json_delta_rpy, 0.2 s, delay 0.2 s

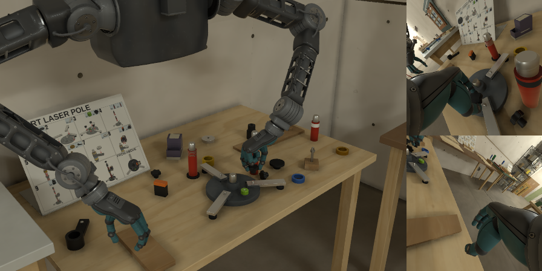R 299 -308 122, 0 0 -100, 75 67 0, 48, tips 15 15 124, 21 78 126, 4 78 125, -12 79 121. L 206 221 89, 0 0 -100, 45 89 0, 15, tips 15 -26 124, 16 -67 125, 7 -45 63, -10 -43 56. Base. Camera 1099 -698 805, -71 56 -42, 63 78 -2

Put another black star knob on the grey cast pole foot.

{"left": {"position": {"x": 0.4, "y": 0.4, "z": -12.9}, "grip": 0.00}}
